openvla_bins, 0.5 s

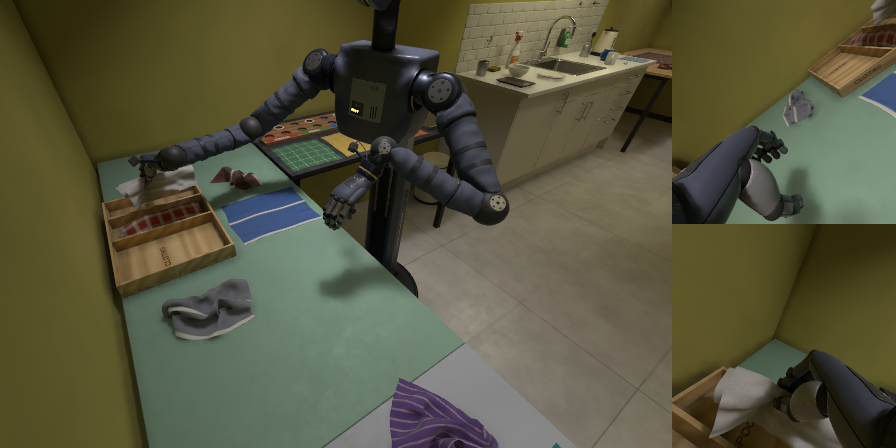R -668 -157 1155, -49 64 60, -57 -75 33, 0, tips 15 39 125, 23 53 126, 4 50 126, -13 48 121, -28 90 109. L 10 -15 925, -13 83 54, 79 -24 56, 60, tips 15 -9 124, 21 -84 125, 4 -84 125, -13 -85 122, -28 -87 109. Base. Camera 732, 2 -79 -61

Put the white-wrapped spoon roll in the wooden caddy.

101 140 148 147 133 151 0 128 128 128 128 128 128 128 128 128 128 128 128 128 128 128 128 128 128 128 128 128 159 128 128 128 128 128 128 128 128 128 128 128 128 128 128 128 128 128 128
